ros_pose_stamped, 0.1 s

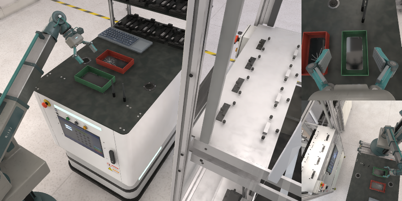R 61 687 148, 69 3 -72, 2 -100 -2, 96. Base. Camera 916 -107 954, -37 60 -71, 85 52 -1
pose: {position: {x: 0.0607, y: 0.6870, z: 0.1476}, orientation: {x: -0.928, y: -0.007, z: -0.371, w: 0.015}}
gripper: {position: 0.0960}
base: {forward: 0.0000, left: 0.0000, turn_left: 0.000}

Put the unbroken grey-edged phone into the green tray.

pose: {position: {x: 0.0616, y: 0.6896, z: 0.1723}, orientation: {x: -0.925, y: -0.007, z: -0.379, w: 0.018}}
base: {forward: -0.0001, left: 0.0000, turn_left: 0.000}
